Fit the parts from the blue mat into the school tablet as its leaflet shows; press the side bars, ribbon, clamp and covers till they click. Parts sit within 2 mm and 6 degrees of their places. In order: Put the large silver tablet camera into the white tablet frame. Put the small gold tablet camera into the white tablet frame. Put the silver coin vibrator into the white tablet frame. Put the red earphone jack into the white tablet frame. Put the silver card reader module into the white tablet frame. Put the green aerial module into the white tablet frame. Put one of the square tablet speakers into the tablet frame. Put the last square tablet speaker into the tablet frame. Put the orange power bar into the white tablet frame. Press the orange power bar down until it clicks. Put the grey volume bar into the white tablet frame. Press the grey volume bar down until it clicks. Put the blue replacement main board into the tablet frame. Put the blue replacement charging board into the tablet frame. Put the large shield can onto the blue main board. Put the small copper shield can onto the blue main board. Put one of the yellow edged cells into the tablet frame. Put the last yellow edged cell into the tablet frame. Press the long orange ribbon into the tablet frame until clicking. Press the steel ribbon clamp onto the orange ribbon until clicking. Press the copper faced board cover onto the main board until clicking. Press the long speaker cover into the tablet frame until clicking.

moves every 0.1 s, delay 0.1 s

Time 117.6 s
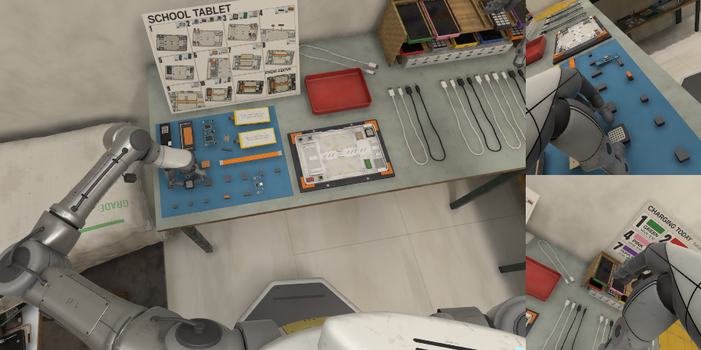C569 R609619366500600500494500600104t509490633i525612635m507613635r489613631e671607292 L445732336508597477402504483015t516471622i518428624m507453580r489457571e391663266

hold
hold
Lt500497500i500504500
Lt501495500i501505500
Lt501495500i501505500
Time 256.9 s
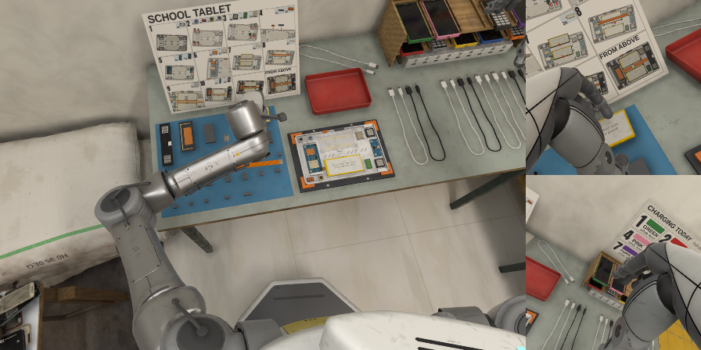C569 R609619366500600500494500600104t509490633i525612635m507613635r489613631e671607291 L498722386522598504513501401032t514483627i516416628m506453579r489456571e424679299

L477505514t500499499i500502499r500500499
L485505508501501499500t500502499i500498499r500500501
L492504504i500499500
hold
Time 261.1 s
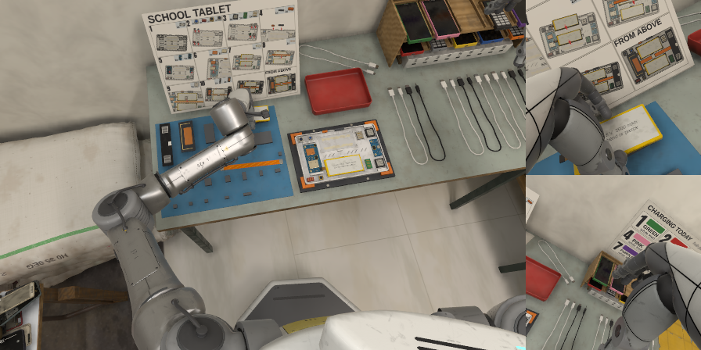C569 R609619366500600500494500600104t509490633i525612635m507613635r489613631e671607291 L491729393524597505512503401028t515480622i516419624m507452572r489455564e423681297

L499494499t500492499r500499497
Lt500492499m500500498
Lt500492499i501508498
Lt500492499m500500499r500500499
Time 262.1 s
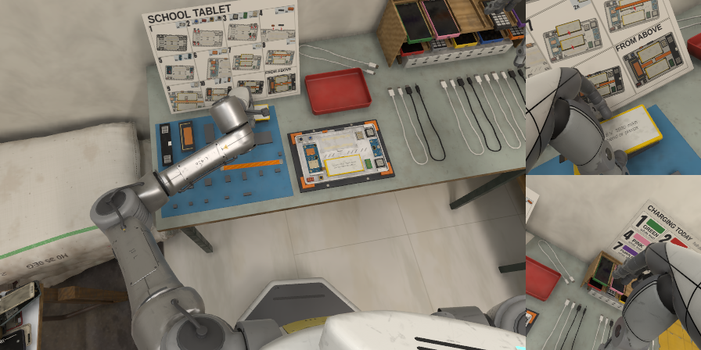C569 R609619366500600500494500600104t509490633i525612635m507613635r489613631e671607292 L491727393524597505511502401029t515480623i516419624m507452568r489454560e422679297

L516493494t500492499
L528492489500499500500t500492499
L538493486t500492498
L544494484500499500500t500492498
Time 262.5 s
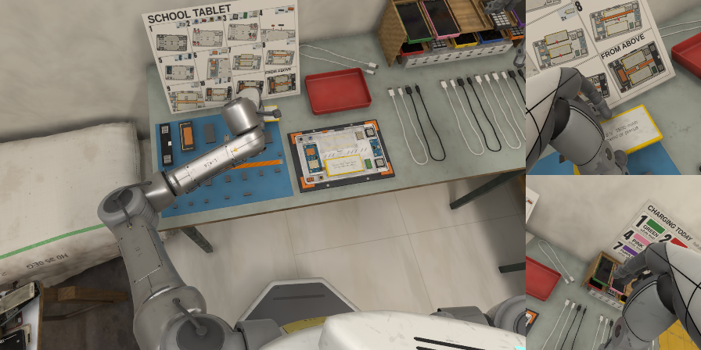C569 R609619366500600500494500600104t509490633i525612635m507613635r489613631e671607292 L500725389524597505512503401029t515480623i517419624m507452568r489454560e425681299

L548494483t500492498e528508513
L549495482499499500500t500492498e530507514
L549496483t500492498e533508513
L549498483500499499500t500492499e535509511
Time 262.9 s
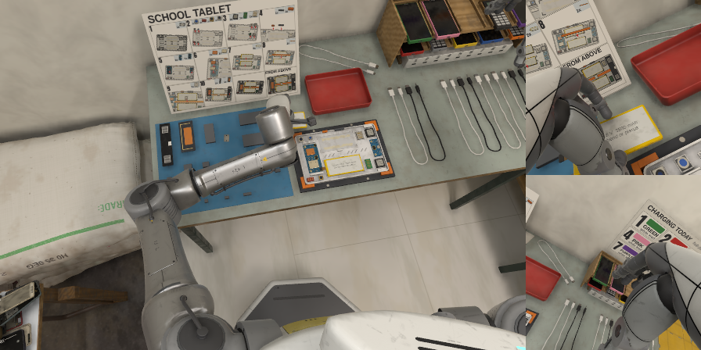C569 R609619366500600500494500600104t509490633i525612635m507613635r489613631e671607292 L521723382524597505514502401029t515480623i516419624m507452568r489454560e437685303

L549499482t499492499e536508510
L547500482t499492499e537508509
L545501484500499500500t499492498e537507507
L539504486t499492498e534507505
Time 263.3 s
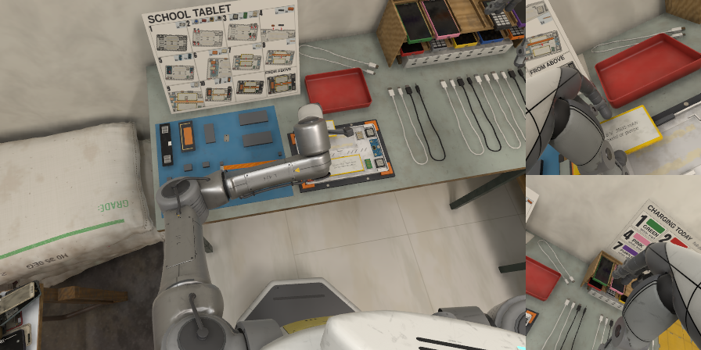C569 R609619366500600500494500600104t509490633i525612635m507613635r489613631e671607292 L543723374525597505515502401029t515480623i517419624m507452568r489454560e452689307

L531506488t499492498e528506502
L521508491500500499500t499492498e519505500
L512508494500499499500t499492498
L504506497t499492498
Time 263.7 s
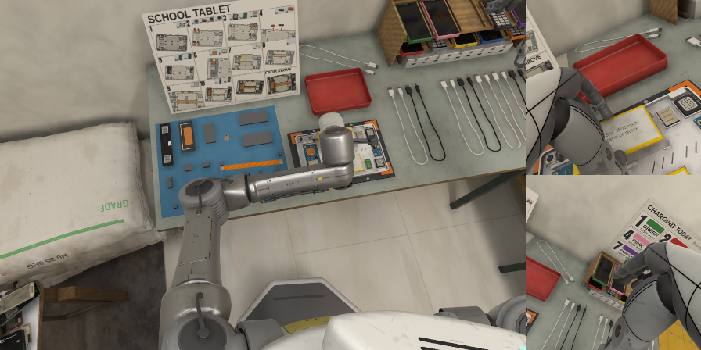C569 R609619366500600500494500600104t509490633i525612635m507613635r489613631e671607292 L555727370525597506516501401029t515480623i517419624m507452568r489454560e464692308

L500503499t499492498
Lt499492498i501509497
Lt499492499
Lt499492499
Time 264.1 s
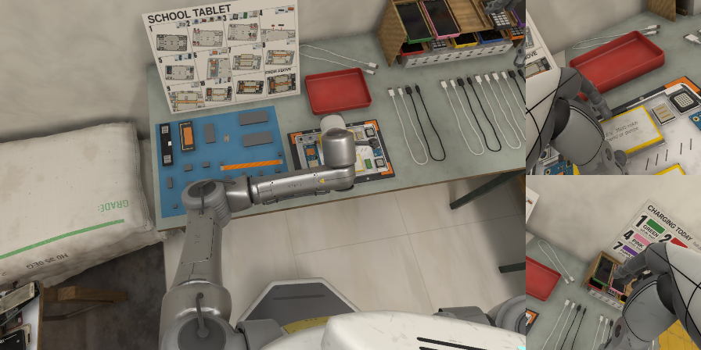C569 R609619366500600500494500600104t509490633i525612635m507613635r489613631e671607292 L556728370525597506517501401029t515481622i517419623m507452568r489454560e466693307

Lt499492499
Lt499491498
Lt499491498i501508498
Lt499491498
Lt499491498
Lt499491498
Lt499491498
Lt499491498
L498498499t499491498
Lt499491498
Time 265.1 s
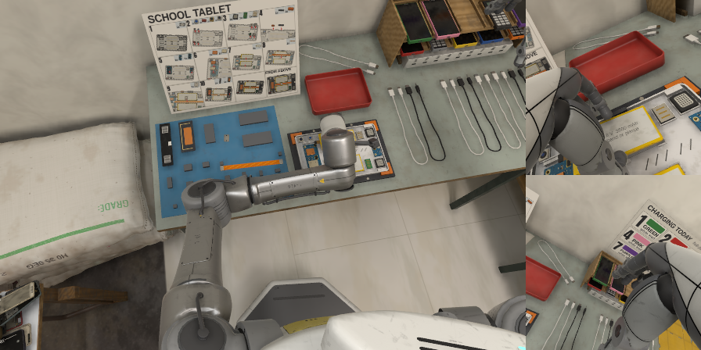C569 R609619366500600500494500600104t509490633i525612635m507613635r489613631e671607292 L556728370525597506517501401029t514481623i517420623m507452568r489454560e465693307

Lt499491498
Lt499491498
Lt499491499
L499500499500500499500t499491499
L499501499500500497500t499491498
L498502500t499492498
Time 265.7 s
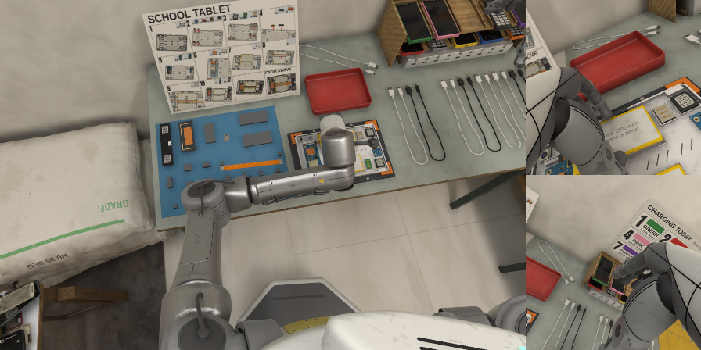C569 R609619366500600500494500600104t509490633i525612635m507613635r489613631e671607292 L556728370526596505517501401029t514481623i517420623m507452568r489454560e465693307

L498503500501499499500t499492498
L499503499t499492498
L500502498500500499500t499492498
L500501498t499492498
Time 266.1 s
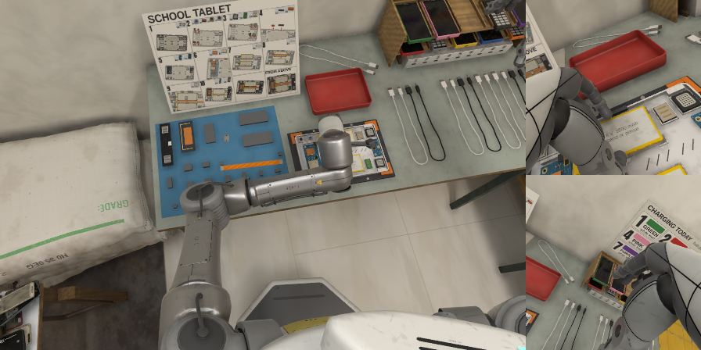C569 R609619366500600500494500600104t509490633i525612635m507613635r489613631e671607292 L556730370528596506518501402029t514481623i517420623m507452568r489454560e465694306

L501500498t499491498
Lt499491499
L500500498499500500500t499492499
Lt499492499
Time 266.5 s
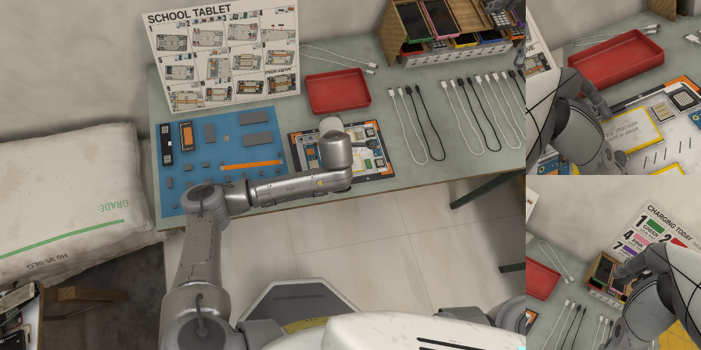C569 R609619366500600500494500600104t509490633i525612635m507613635r489613631e671607292 L556730369528596506517501402029t515481623i517419623m507452568r489454560e465695306

L500500499498500500500t499492498
Lt499492498
L499499499t499492499
Lt499492499
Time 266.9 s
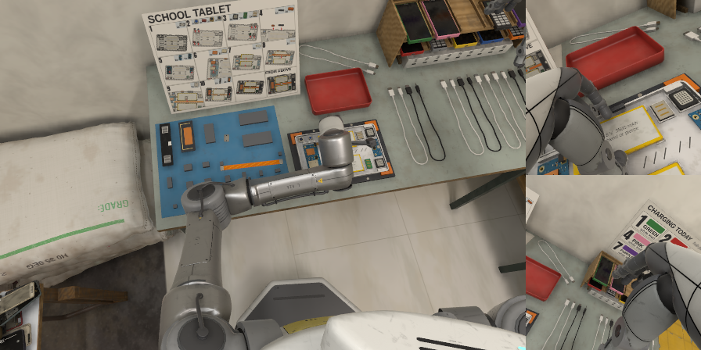C569 R609619366500600500494500600104t509490633i525612635m507613635r489613631e671607292 L556730369528596503517498402029t515481623i517419623m507452568r489454560e465694306

Lt499492499
Lt499492498
Lt499492498
Lt499492498
L499500499t499496500i501504499
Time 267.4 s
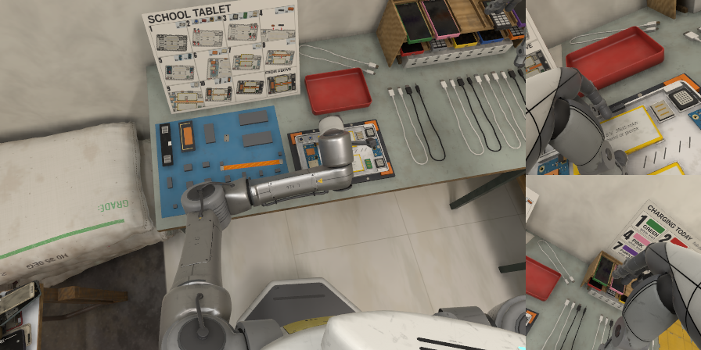C569 R609619366500600500494500600104t509490633i525612635m507613635r489613631e671607292 L556730369528596503517498402029t515481623i517419623m507452568r489454560e465694306

Lt500500501i500501500
Lt500501501i500499500
Lt500501501
Lt500502502i500498500
Li500498501
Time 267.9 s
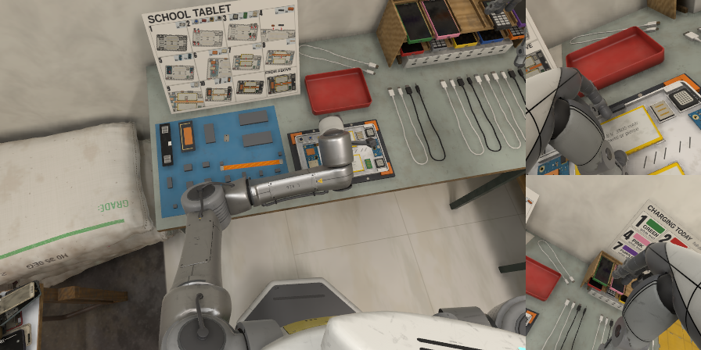C569 R609619366500600500494500600104t509490633i525612635m507613635r489613631e671607292 L556730369528596503517498402029t515480623i517418623m507452568r489454560e465694306

hold
Lt499503502
L499500499t499504502
L499498499t499505502
L499496499t499506502
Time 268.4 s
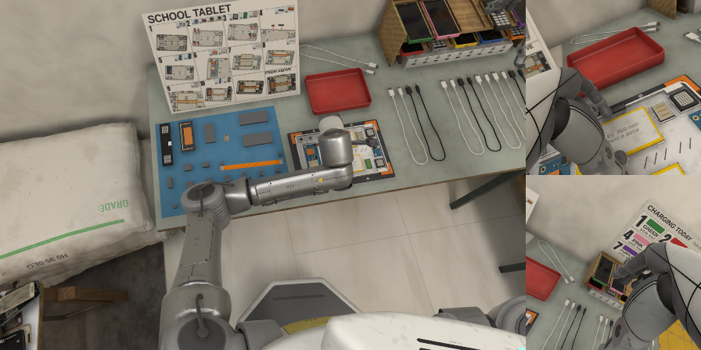C569 R609619366500600500494500600104t509490633i525612635m507613635r489613631e671607292 L556730369528596503517498402030t514480625i517417624m507452568r489454560e465694306

L499492498
L497489497t499504501
L494488496t500499499i499499501m500501505r500502504
L494490496t501497498i500499501m500502508r500501506
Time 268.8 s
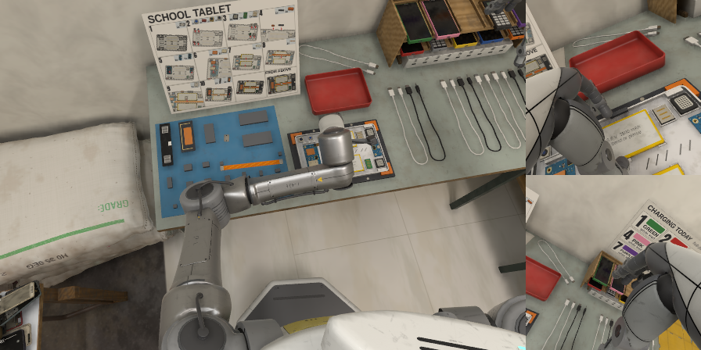C569 R609619366500600500494500600104t509490633i525612635m507613635r489613631e671607292 L555727369528596503517498402036t513486627i517417624m507452568r489454560e465693306

L497493497m500502508r500501507
Lm500500506r500501506
Lt500500499m500499504r500501505
Lr500501503
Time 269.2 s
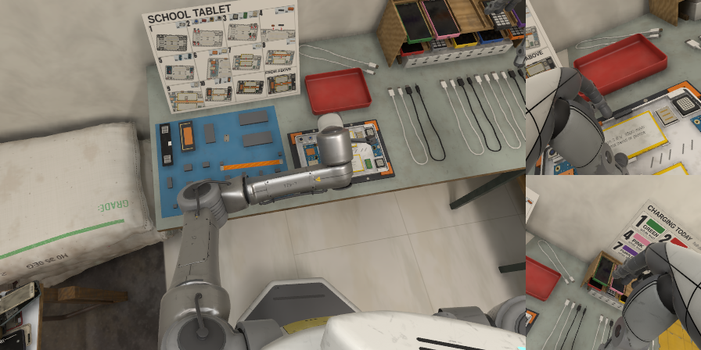C569 R609619366500600500494500600104t509490633i525612635m507613635r489613631e671607292 L554725368528596503517498402032t514483625i517416625m507454578r489456569e463693307

hold
Lm500500501
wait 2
L491497497t501497498i500503498e491497501
L482494494501501500500t501493498i500507498
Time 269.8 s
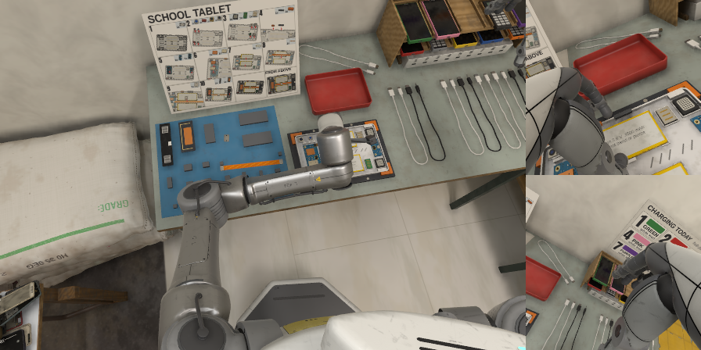C569 R609619366500600500494500600104t509490633i525612635m507613635r489613631e671607292 L554724368528596503517498402032t514483624i517416625m507453580r489457571e463693307

L471495490501501501500t502491499i501509499
L461497487501501501500t501490500i501510500
L454498485501501501500i501511500e458500484
L451499484501501501500i501505500e454497481
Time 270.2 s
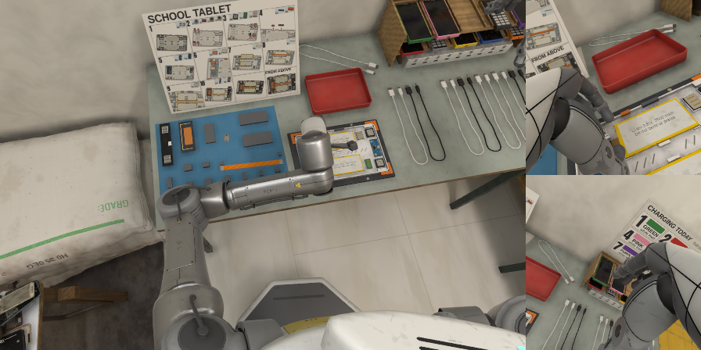C569 R609619366500600500494500600104t509490633i525612635m507613635r489613631e671607292 L540723364527596505516501401017t516473623i517427624m507453580r489457571e452693304

L450501484501502501500t501496500i501505500e454496478
L450503484501502502500t501495500e456495475
L452504484t500498499i500503499e459494474
L456504485501501501500t500495499i500506498m500500498r500500498e462493473
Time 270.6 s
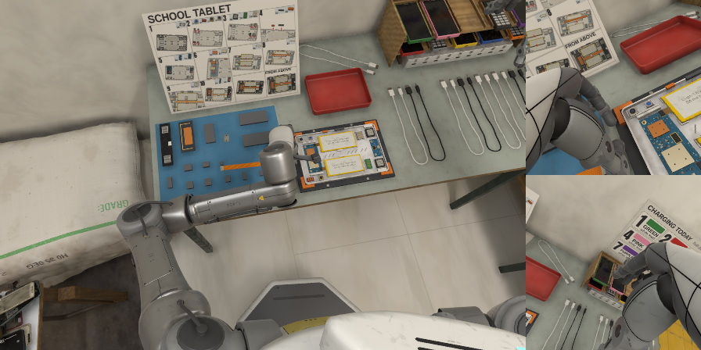C569 R609619366500600500494500600104t509490633i525612635m507613635r489613631e671607292 L518724358525596507514503401008t517468622i519433624m507453580r489457571e431692294

L462505487501501501500t500498500i499500500m500500501r500500501
L470506490501501501500m500500501r500500501
L480508493i500498501
L488507496500501501500
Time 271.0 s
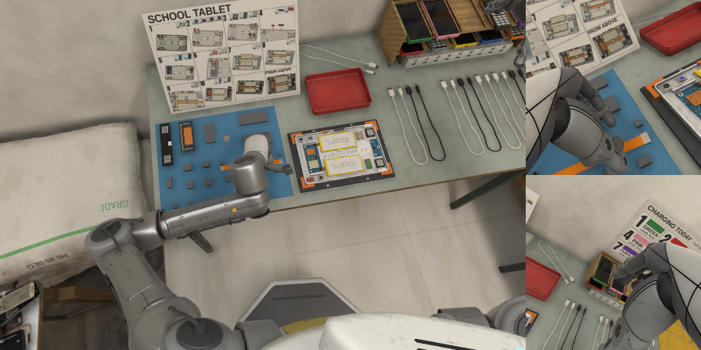C569 R609619366500600500494500600104t509490633i525612635m507613635r489613631e671607292 L503726354524597508512505401006t517465622i518433624m507453580r489457571e416690283

L495504498
hold
hold
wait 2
L502505499
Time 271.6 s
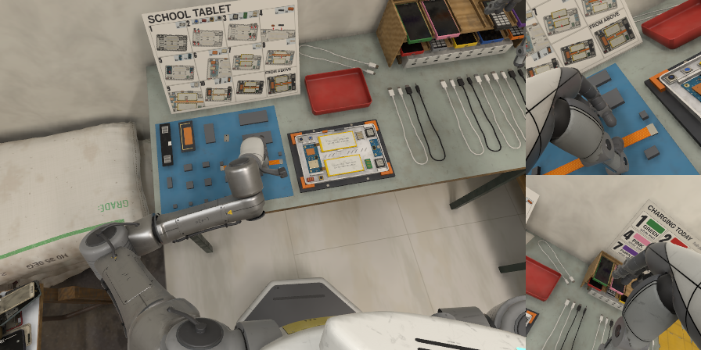C569 R609619366500600500494500600104t509490633i525612635m507613635r489613631e671607292 L501728353524597508511505401006t517465622i519433624m507453580r489457571e414689280

L504511499
L504512499
L503511499
L501508499
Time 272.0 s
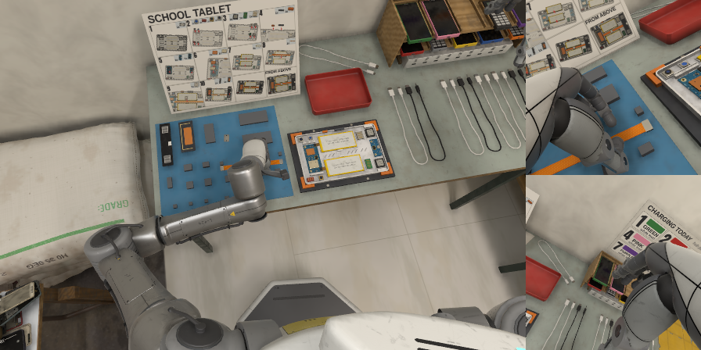C569 R609619366500600500494500600104t509490633i525612635m507613635r489613631e671607292 L502732353523597507512505401006t517465622i519433624m507453580r489457571e416692280

L499504499e500500501
L499502499e500498502
hold
hold
